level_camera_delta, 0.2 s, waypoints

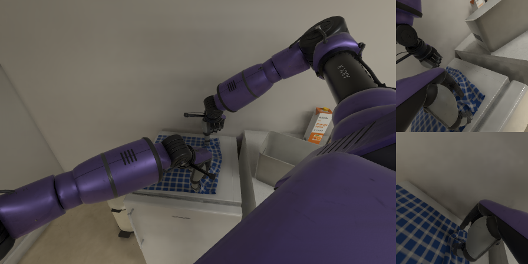R 69 681 923, 0 100 1, 12 -1 99, 34, tips 26 40 218, 27 124 220, 11 76 130, -17 71 116, -38 68 104. L 18 683 574, 0 100 1, -43 0 -91, 34, tips 26 -39 218, 27 -124 219, 11 -76 130, -17 -70 115, -37 -68 104. Head -38 34. Camera 730, 1 57 82, 100 -1 0

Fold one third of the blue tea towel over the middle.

R503491500500500500502t500498500i499502500m500500500r500500499l500500500 L503491498500499500502t500501500i499498500m500500499r500500500l500500500 E500499
